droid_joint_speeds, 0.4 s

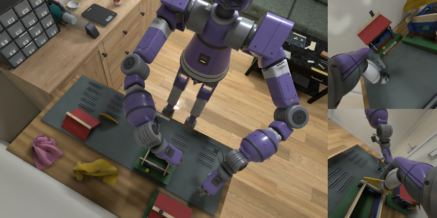R joints 76 10 -64 61 90 -67 -52, 517 75 163, 0 7 -100, -1 100 7, 0, tips 15 39 125, 24 53 125, 6 53 125, -10 42 56. L joints 55 54 -66 87 45 -35 28, 528 262 46, 7 -2 -100, -96 25 -7, 27, tips 15 -26 124, 24 -68 125, 7 -68 126, -10 -40 66. Torso joints 522. Base. Camera 739 54 970, -46 -13 -88, -45 89 11

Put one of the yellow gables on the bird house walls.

[-0.02, -0.03, 0.00, -0.04, 0.00, 0.02, -0.04, 1.00, 0.000, 0.000, 0.000, 0.000, 0.000, 0.000, 0.000, 0.000, 0.000, 0.000, 0.000, 0.000, 0.00, 0.00, 0.00, 0.00, 0.00, 0.00, 0.00, 0.72, 0.000, 0.000, 0.000, 0.000, 0.000, 0.000, 0.000, 0.000, 0.000, 0.000, 0.000, 0.000, 0.000, 0.000, 0.000, 0.000]
